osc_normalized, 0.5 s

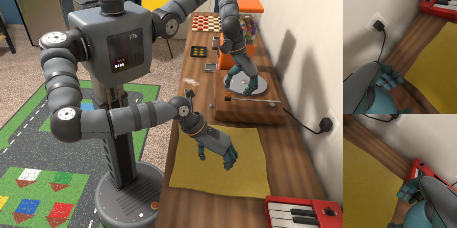R 483 71 122, 2 2 -100, 72 69 3, 52, tips 15 13 124, 21 80 125, 4 80 125, -12 81 122, -28 83 109. L 348 315 197, -19 -10 -98, -87 -44 21, 51, tips 15 -14 124, 21 -80 125, 4 -80 125, -12 -81 122, -28 -83 109. Camera 773 -328 697, -60 48 -65, 62 78 1

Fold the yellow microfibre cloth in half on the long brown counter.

[0.000, 0.000, 0.000, 0.000, 0.000, 0.000, -0.09, 0.000, 0.000, 0.000, 0.000, 0.000, 0.000, 0.000, 0.000, 0.000, 0.000, 0.000, 0.000, 0.000, 0.000, 0.000, -0.080, 0.119, -0.043, -0.044, -0.022, 0.165, -0.07, 0.000, 0.000, 0.000, 0.000, 0.000, 0.000, 0.000, 0.000, 0.000, 0.000, 0.000, 0.000, 0.000, 0.000, 0.000]
